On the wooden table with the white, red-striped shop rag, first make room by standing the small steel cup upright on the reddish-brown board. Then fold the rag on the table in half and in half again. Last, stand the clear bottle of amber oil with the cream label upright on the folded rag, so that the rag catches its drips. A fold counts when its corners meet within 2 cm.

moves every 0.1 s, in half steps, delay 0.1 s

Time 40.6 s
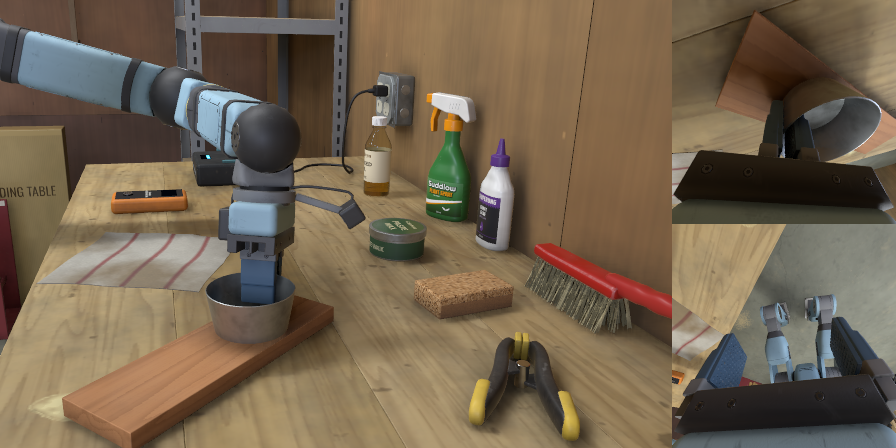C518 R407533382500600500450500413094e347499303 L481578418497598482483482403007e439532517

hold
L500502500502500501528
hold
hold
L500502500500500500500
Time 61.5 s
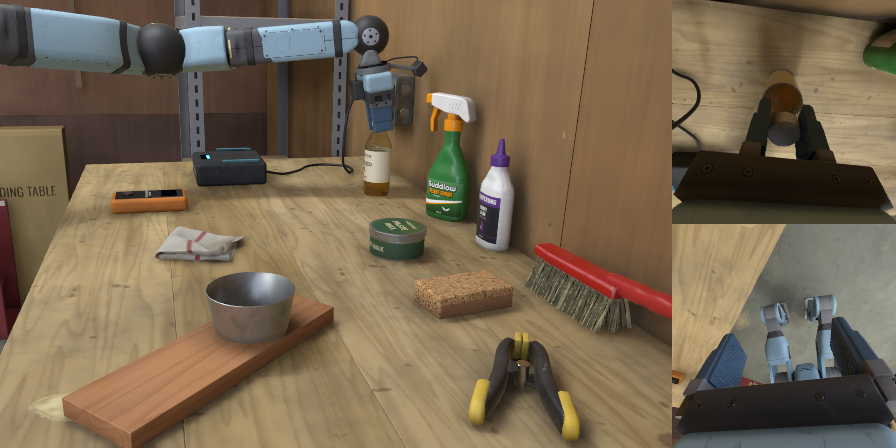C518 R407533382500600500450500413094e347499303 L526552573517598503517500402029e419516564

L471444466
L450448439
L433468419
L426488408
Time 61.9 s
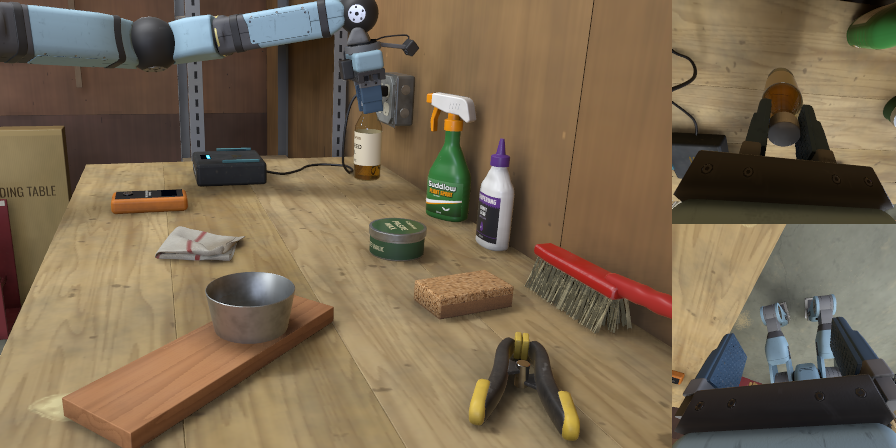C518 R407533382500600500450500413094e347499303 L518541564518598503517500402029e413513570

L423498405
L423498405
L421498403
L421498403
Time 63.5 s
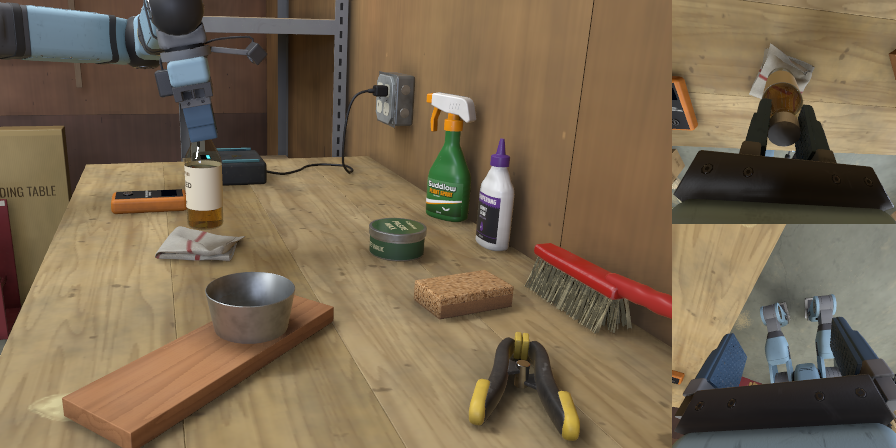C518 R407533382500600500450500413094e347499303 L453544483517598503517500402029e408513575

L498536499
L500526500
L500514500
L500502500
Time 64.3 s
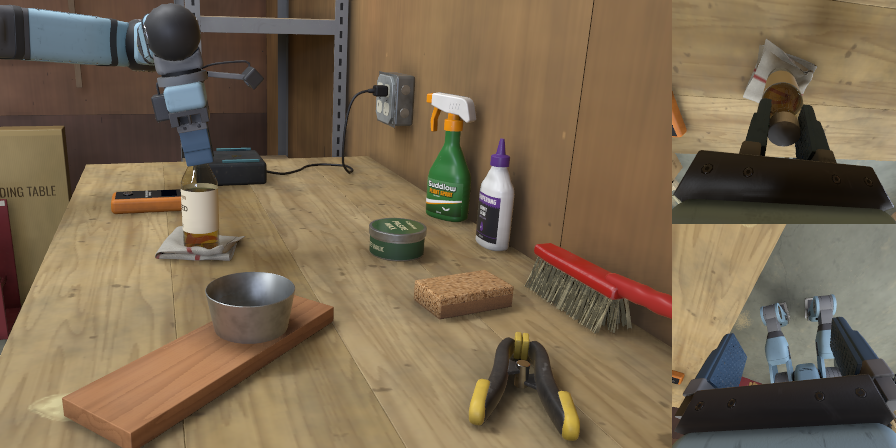C518 R407533382500600500450500413094e347499303 L452551483517598503517500402029e408514574

hold
hold
hold
hold
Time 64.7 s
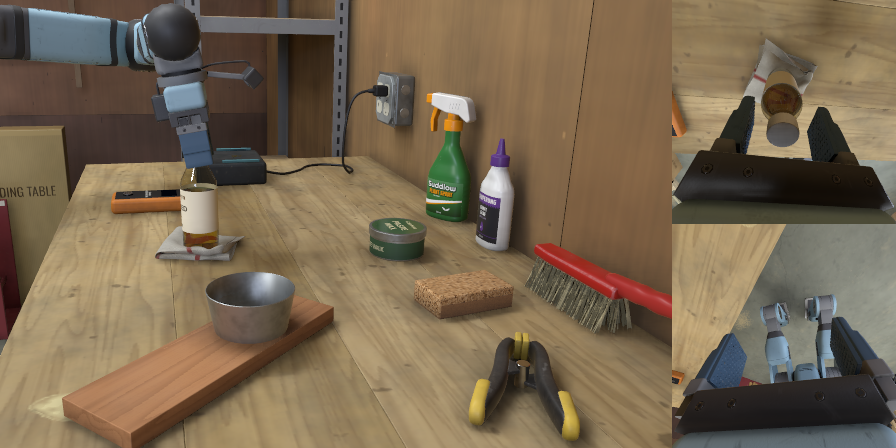C518 R407533382500600500450500413094e347499303 L452551483517598503517500402060e408514574

L500496500
L496476499
L487454500
L465440510500508506500
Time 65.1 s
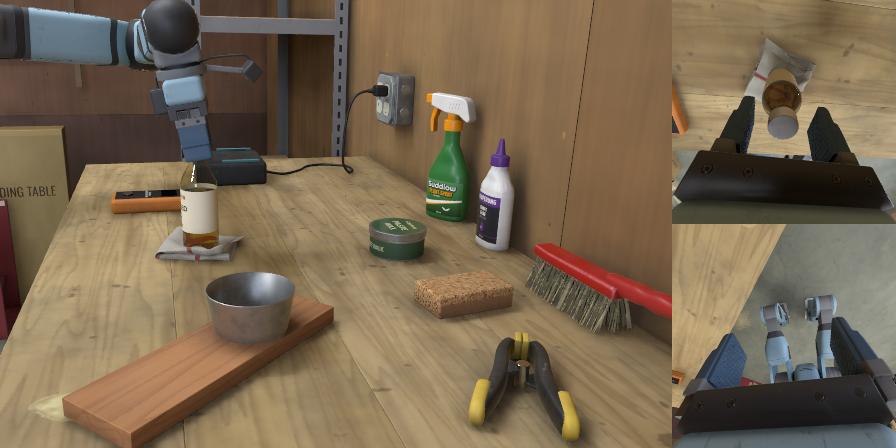C518 R407533382500600500450500413094e347499302 L452548483517598503517500402060e408514574

L443436522500518513500
L422446535499526516500
L414464542498530520500
L426478536499524518500
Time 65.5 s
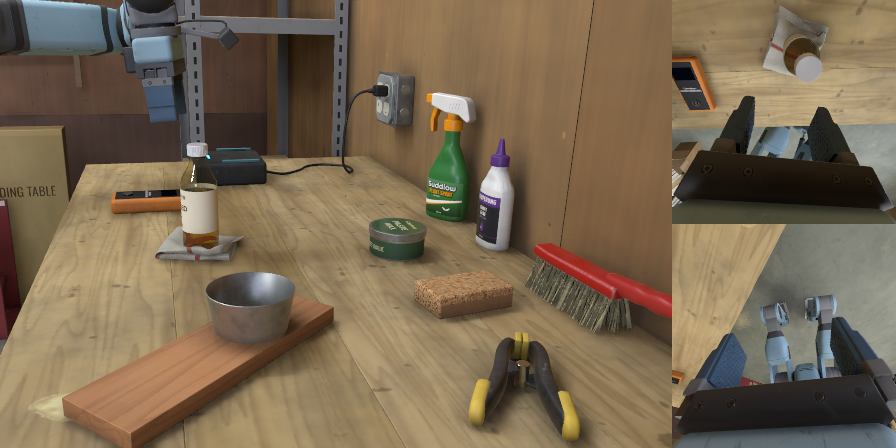C518 R407533382500600500450500413094e347499302 L438535489508600500502500400060e402508580

L449486524500518513500
L476494511
L493500504
hold
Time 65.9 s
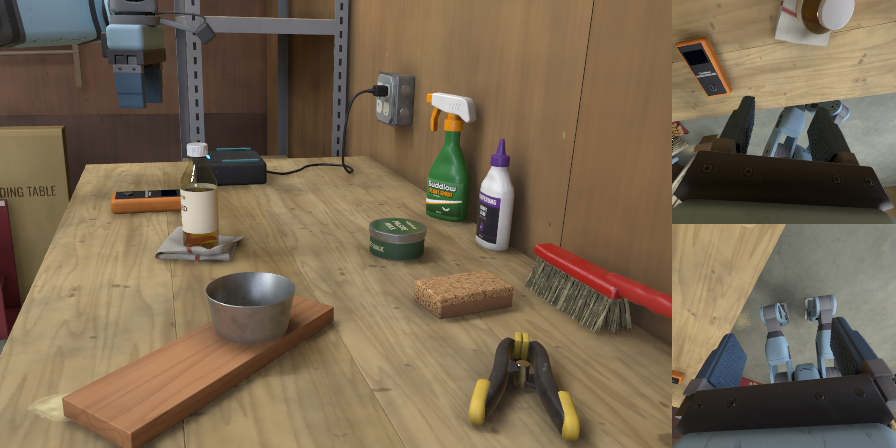C518 R407533382500600500450500413094e347499302 L429533493501600500492500400060e393502586

hold
hold
hold
hold
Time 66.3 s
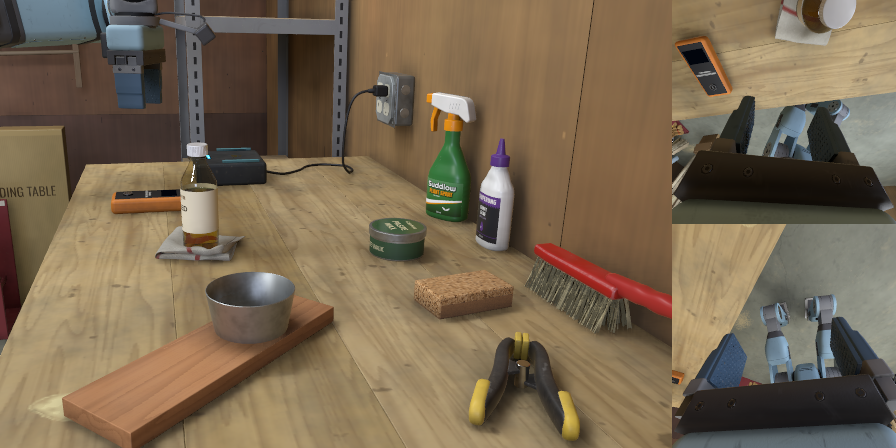C518 R407533382500600500450500413094e347499303 L429533493501600500492500400060e393502586

hold
hold
hold
hold
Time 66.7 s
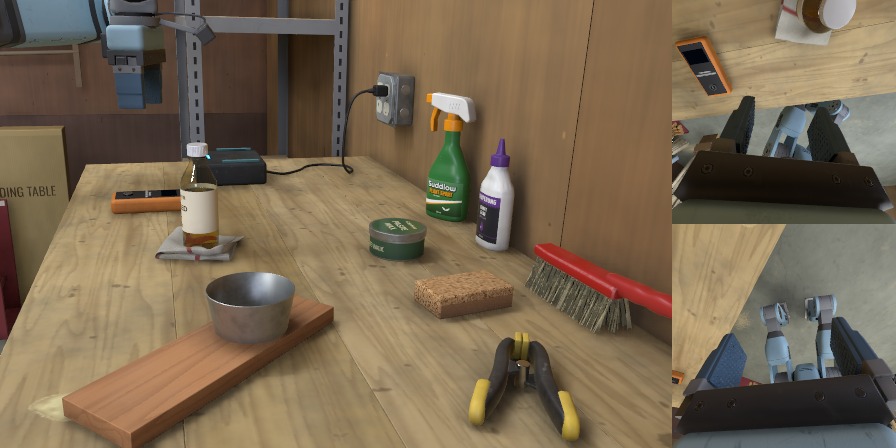C518 R407533382500600500450500413094e347499303 L429533493501600500492500400060e393502586

done
